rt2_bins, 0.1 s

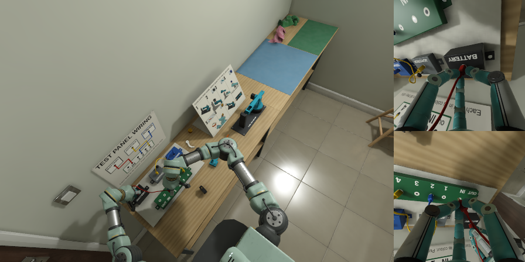R 523 -77 955, 6 25 -97, 19 95 26, 9, tips 0 -8 147, 13 7 148, -12 6 149. L 688 59 911, 10 -35 -93, -24 90 -37, 10, tips 0 22 147, 7 -3 147, -9 -3 147. Base. Camera 122 7 2069, 40 -35 -85, -76 -64 -10

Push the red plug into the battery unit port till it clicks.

0 128 128 128 128 128 128 255 128 128 128 128 128 128 128 128 128 128 129 127 128 128 128 255 128 128 128 128 128 128 128 128 128 128 128 128
